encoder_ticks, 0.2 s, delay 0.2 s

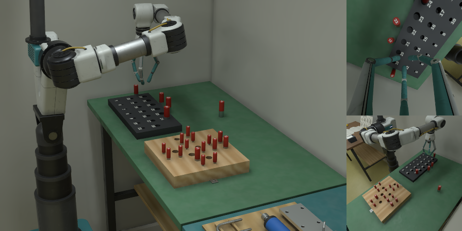R joints 104 6 -92 86 -79 90 83, 450 140 988, -1 0 -100, -100 5 1, 28, tips 0 -20 200, 17 10 200, -18 10 199. Torso joints 316. Base. Camera -356 -1986 1819, 37 84 -40, 91 -41 0
3235,2121,999,3030,1150,3072,2989,28,0,-20,200,17,10,200,-18,10,199,316,0,0,2048

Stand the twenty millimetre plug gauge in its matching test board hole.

3214,1957,985,2850,1135,3054,2971,28,0,-20,200,17,10,200,-18,10,199,316,0,0,2048
